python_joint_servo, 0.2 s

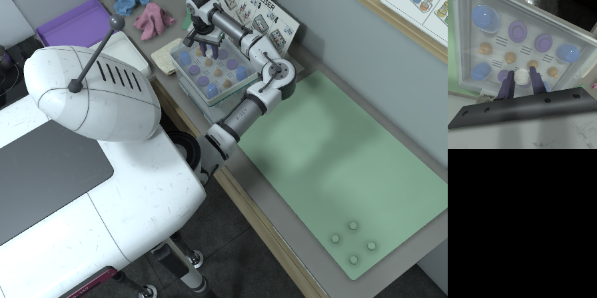R joints -5 96 -84 94 96 -95 66, 572 425 231, 0 1 -100, -54 84 1, 31. Torso joints 664. Base. Camera 175 -487 1261, 19 47 -86, 83 -55 -12
arm.servo_j([-0.079, 1.672, -1.463, 1.637, 1.681, -1.659, 1.160])
arm.gripper.move(0.031)
torso.move(0.664)
base.move(0.000, 0.000, 0.000)

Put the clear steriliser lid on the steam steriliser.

arm.servo_j([-0.076, 1.667, -1.467, 1.646, 1.675, -1.655, 1.165])
arm.gripper.move(0.000)
